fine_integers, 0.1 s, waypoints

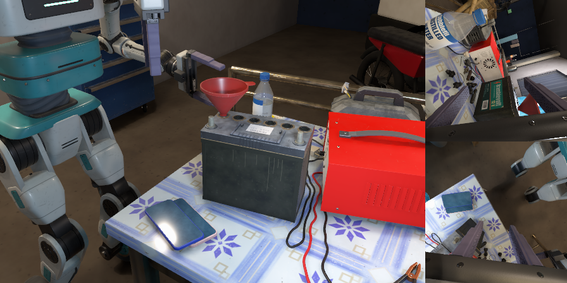R 421 26 318, -1 0 -100, -79 61 0, 60. L 430 304 180, 99 -12 -13, 11 -16 98, 128. Camera 1029 -608 590, -50 72 -48, 83 56 0
42134,2618,31821,13837,-28147,-35,6012,43043,30361,17958,14691,11196,11704,12800

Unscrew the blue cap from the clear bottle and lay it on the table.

43159,2390,30586,7422,-30515,2,6012,42331,33526,16415,16896,9859,14234,12800
